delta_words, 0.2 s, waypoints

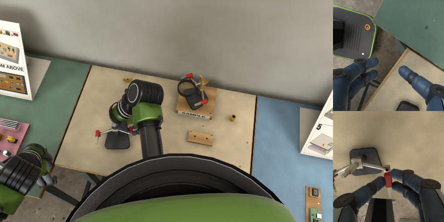R -102 878 360, 6 100 0, 100 -6 3, 7, tips 0 -12 145, 12 11 146, -12 12 146. L -349 896 225, 0 100 0, -26 0 96, 32, tips 0 25 146, 12 -24 147, -12 -24 147. Base. Camera 995, 2 90 44, 100 -2 0

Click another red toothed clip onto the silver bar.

R right 1 down 2 tipaway 0 close 7t500513494i500488495m500489496 L right 0 open 1t500501500i500500500m500500500 B500500500
